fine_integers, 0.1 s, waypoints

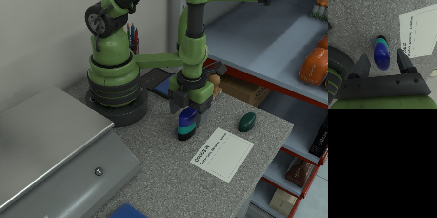R 127 183 70, 0 0 -100, 72 70 0, 68. Camera 675 56 578, -74 9 -66, 11 99 0
12728,18346,7017,-12215,-28915,35,6785

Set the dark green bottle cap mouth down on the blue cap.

12840,19340,10017,-12075,-29016,-12,6785
